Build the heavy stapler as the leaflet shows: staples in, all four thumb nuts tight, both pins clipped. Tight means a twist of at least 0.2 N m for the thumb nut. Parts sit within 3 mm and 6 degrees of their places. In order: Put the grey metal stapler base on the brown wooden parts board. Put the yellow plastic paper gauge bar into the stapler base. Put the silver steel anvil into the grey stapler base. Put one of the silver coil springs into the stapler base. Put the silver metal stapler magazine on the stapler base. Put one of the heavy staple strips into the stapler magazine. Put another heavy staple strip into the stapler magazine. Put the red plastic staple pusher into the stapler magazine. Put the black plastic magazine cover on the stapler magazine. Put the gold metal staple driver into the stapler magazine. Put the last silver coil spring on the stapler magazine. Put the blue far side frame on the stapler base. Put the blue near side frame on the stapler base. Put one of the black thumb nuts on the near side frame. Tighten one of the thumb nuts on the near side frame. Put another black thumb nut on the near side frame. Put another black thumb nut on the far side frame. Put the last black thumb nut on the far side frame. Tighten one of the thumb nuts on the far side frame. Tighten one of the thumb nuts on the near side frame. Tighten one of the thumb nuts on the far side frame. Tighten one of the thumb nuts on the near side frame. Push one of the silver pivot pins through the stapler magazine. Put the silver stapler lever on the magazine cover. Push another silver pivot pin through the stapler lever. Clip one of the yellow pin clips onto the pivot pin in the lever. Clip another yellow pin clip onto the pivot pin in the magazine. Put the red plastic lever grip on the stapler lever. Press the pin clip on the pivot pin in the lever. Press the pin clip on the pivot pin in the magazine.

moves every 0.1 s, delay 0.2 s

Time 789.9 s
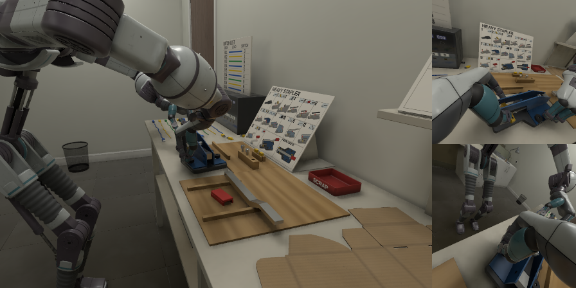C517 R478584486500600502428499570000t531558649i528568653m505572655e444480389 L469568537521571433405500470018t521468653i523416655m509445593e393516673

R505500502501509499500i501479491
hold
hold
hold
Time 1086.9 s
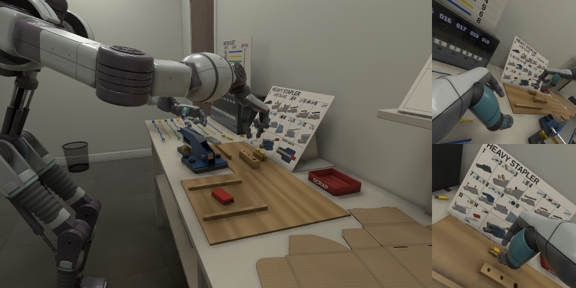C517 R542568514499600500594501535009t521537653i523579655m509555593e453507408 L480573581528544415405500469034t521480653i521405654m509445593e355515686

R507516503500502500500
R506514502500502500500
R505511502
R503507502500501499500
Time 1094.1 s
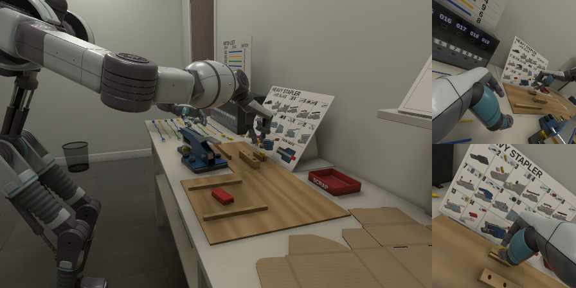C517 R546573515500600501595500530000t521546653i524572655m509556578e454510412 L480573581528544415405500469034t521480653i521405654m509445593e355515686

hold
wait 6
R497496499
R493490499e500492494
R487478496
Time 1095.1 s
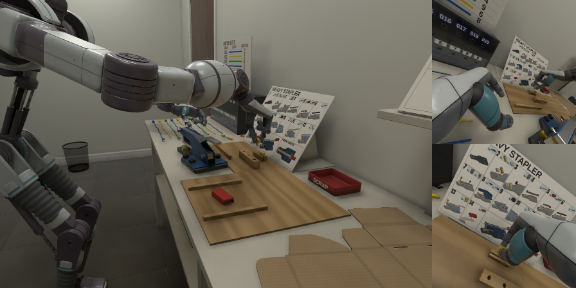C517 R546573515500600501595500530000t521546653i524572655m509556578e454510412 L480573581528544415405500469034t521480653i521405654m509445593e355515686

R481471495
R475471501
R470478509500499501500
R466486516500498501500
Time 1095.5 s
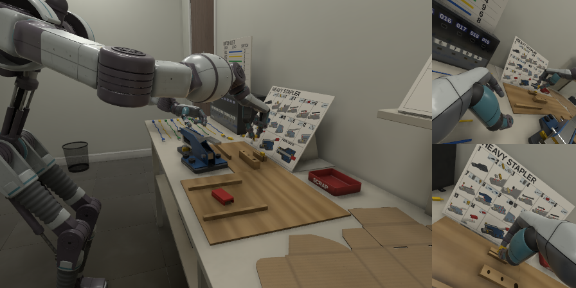C517 R541566513500600501595499530000t521546653i524572655m509556578e453506407 L480573581528544415405500469034t521480653i521405654m509445593e355515686

R464489519500497501500e499496498
R462493520500497501500
R463492521500498500500
R462495521501498501500
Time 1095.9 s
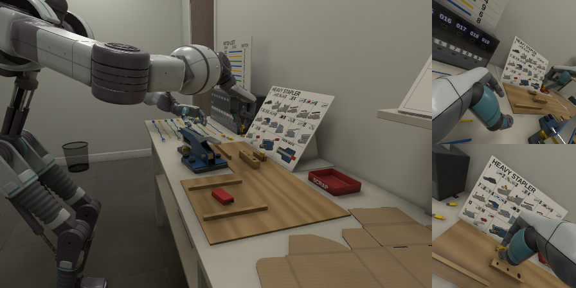C517 R528559519500600501595500532000t521546653i524572655m509556578e452505405 L480573581528544415405500469034t521480653i521405654m509445593e355515686

R463493521501497500500e503500504
R464493521
R464493521500498501500
R464494521500497501500
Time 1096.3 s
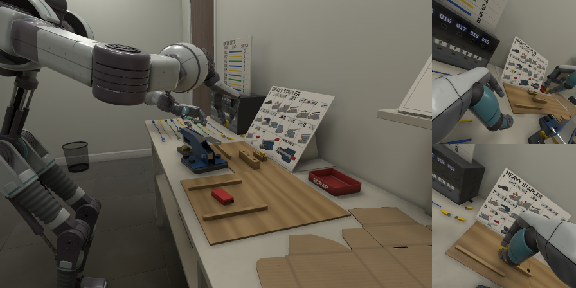C517 R513556527500600502594499535000t521546653i524572655m509556578e452505406 L480573581528544415405500469034t521480653i521405654m509445593e355515686

R464494521e506501510
R463495519501497500500
R461496517
R459502512500498501500e502506507
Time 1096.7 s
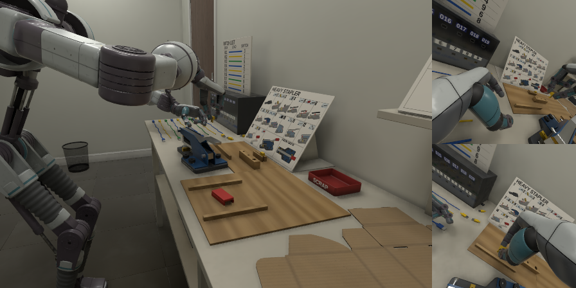C517 R499553536501600502592499538000t521546653i524572655m509556578e454506410 L480573581528544415405500469034t521480653i521405654m509445593e355515686

R459506507
R462511502
R467514498e496510499
R480514497
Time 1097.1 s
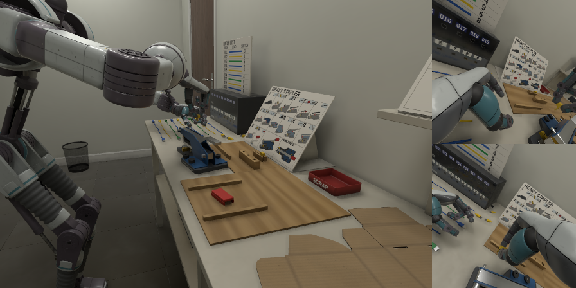C517 R482553541500600503591498541000t521546653i524572655m509556578e455508413 L480573581528544415405500469034t521480653i521405654m509445593e355515686

R493510499
R500507500
R501504500
R501502500
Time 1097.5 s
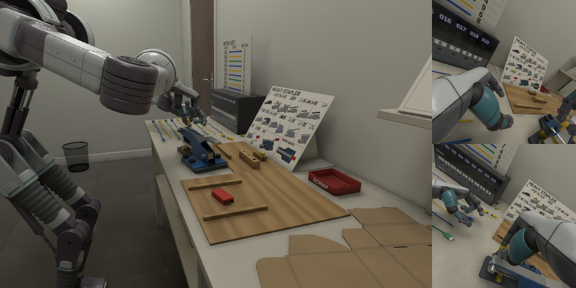C517 R473558541500600503591499541000t521546653i524572655m509556578e454512412 L480573581528544415405500469034t521480653i521405654m509445593e355515686

hold
hold
hold
hold
hold
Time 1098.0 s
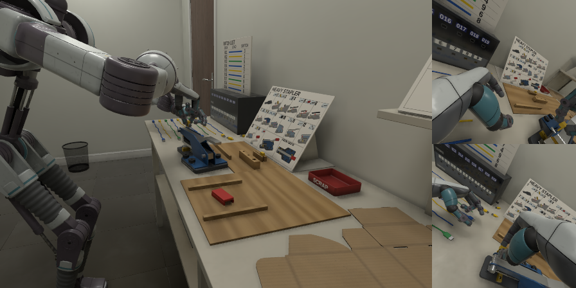C517 R474559541500600503591499541000t521546653i524572655m509556578e454512412 L480573581528544415405500469034t521480653i521405654m509445593e355515686

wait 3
R501501501
hold
R500502501
R500502500
R500502500
R501502500
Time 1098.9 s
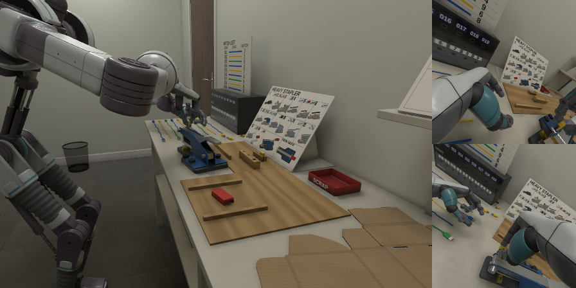C517 R474560541500600503591499541000t521546653i524572655m509556578e454513413 L480573581528544415405500469034t521480653i521405654m509445593e355515686

hold
R500502500
R500502500
R500502500
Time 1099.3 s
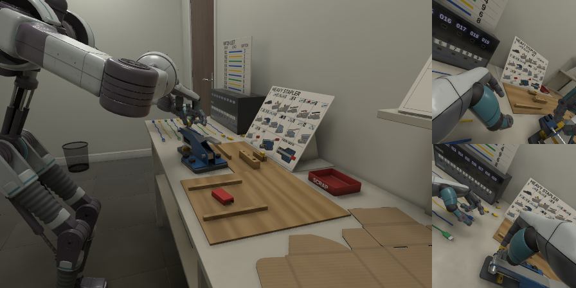C517 R474561541500600503591499541000t521546653i524572655m509556578e454513413 L480573581528544415405500469034t521480653i521405654m509445593e355515686

hold
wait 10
R500501500
hold
R499501500
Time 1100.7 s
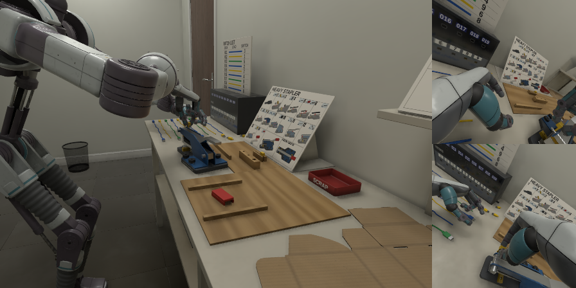C517 R474561541500600503591499541000t521546653i524572655m509556578e453514413 L480573581528544415405500469034t521480653i521405654m509445593e355515686

hold
R499501499
R500502499
hold
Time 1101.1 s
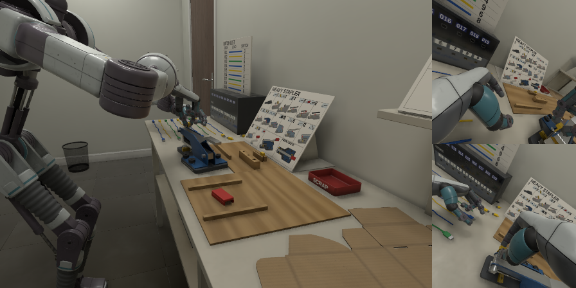C517 R474562541500600503591499541000t521546653i524572655m509556578e453514413 L480573581528544415405500469034t521480653i521405654m509445593e355515686

hold
R500500501
hold
hold
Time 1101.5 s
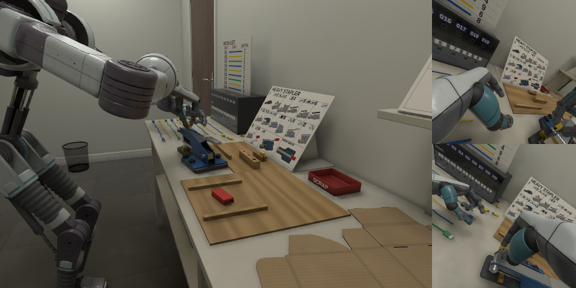C517 R474562541500600503591499541000t521546653i524572655m509556578e453514412 L480573581528544415405500469034t521480653i521405654m509445593e355515686

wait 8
R499501500
R499501499
hold
R500500500
R500501500
